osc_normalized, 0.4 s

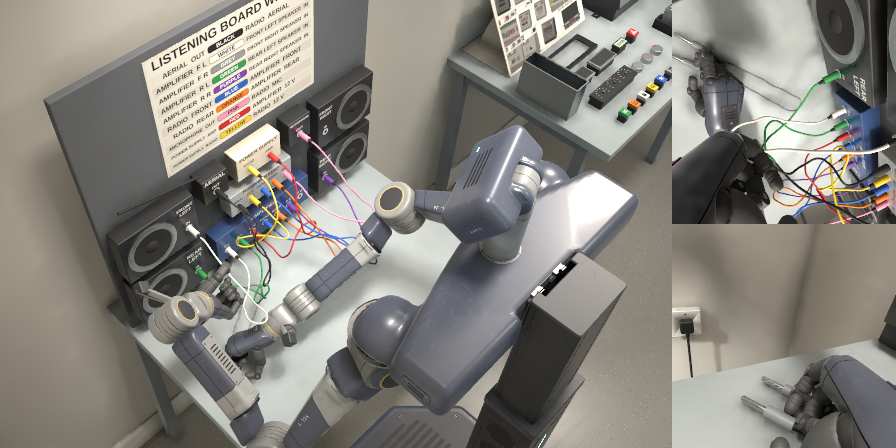R 410 297 2, -23 47 -86, 70 69 19, 11, tips 18 29 106, 18 66 107, 7 43 74, -10 40 66, -21 39 59. L 480 227 287, 29 -96 -5, -4 -6 100, 13, tips 17 -27 106, 17 -67 108, 6 -44 74, -10 -40 66, -22 -39 60. Base. Camera -272 718 1571, 42 -45 -79, -71 -70 2

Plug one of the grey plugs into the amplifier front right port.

[-0.025, -0.038, -0.010, -0.071, 0.094, 0.003, 0.73, 0.000, 0.000, 0.000, 0.000, 0.000, 0.000, 0.000, 0.000, 0.000, 0.000, 0.000, 0.000, 0.000, 0.000, 0.000, 0.001, 0.003, -0.001, 0.000, 0.000, 0.000, 0.73, 0.000, 0.000, 0.000, 0.000, 0.000, 0.000, 0.000, 0.000, 0.000, 0.000, 0.000, 0.000, 0.000, 0.000, 0.000, 0.000, 0.000, 0.000]
